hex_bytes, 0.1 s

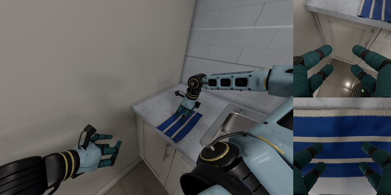R 220 403 430, -7 99 8, 73 -1 69, 58, tips 19 -37 131, 19 37 132, -19 37 131, -19 -36 131. L -127 344 206, 41 60 68, 86 0 -51, 30, tips 19 23 131, 19 -23 131, -19 -23 131, -19 23 131. Camera 451, 0 55 84, 100 0 0

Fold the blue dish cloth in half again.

8008008008008008007AF8008008008008008008008008008008008008037F57F58217F4809BB3800800800800800800800800800800800800
